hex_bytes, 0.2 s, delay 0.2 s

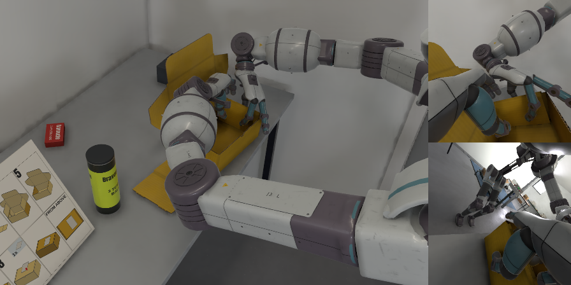R 151 959 1248, -18 96 -21, 32 -15 -94, 62, tips 28 33 141, 36 173 125, 7 59 156. L 79 894 1261, 28 89 35, -25 42 -87, 73, tips 22 -11 153, 30 -105 154, 6 -105 154. Base. Camera 1810, 3 65 76, 100 -4 0

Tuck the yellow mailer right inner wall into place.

8008008008008008007DD80080080080080080080080080080382C823800800800613800800800800800800800800800800800800
